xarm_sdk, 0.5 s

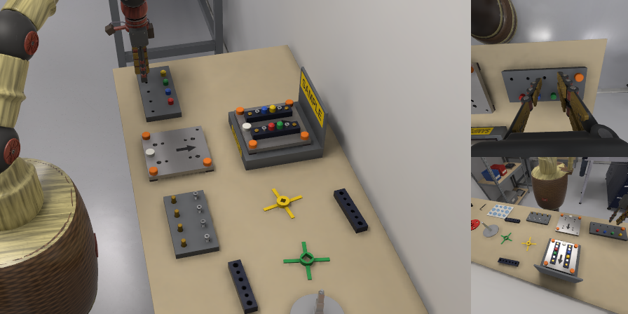R 403 607 88, 0 0 -100, 0 100 0, 36. Base. Camera 308 -1055 1298, 17 70 -69, 97 -23 0
arm.set_servo_cartesian([403.1, 606.9, 87.8, -179.8, 0.3, -179.9])
arm.set_gripper_position(231)
base.move(0.0, 0.0, 0.0)

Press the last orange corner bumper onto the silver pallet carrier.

arm.set_servo_cartesian([412.2, 689.3, 70.9, -180.4, 0.5, -179.9])
